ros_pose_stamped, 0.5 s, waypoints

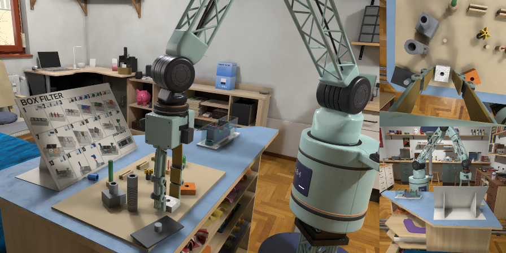R 696 288 41, 0 0 -100, -58 -82 0, 66. Base. Camera 751 1014 465, -14 -95 -29, -99 13 6
pose: {position: {x: 0.6963, y: 0.2876, z: 0.0412}, orientation: {x: 0.953, y: -0.302, z: -0.001, w: 0.001}}
gripper: {position: 0.0659}
base: {forward: 0.0000, left: 0.0000, turn_left: 0.000}

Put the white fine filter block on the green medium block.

pose: {position: {x: 0.6963, y: 0.2876, z: 0.0412}, orientation: {x: 0.954, y: -0.300, z: -0.001, w: 0.001}}
gripper: {position: 0.0338}
base: {forward: 0.0000, left: 0.0001, turn_left: 0.000}
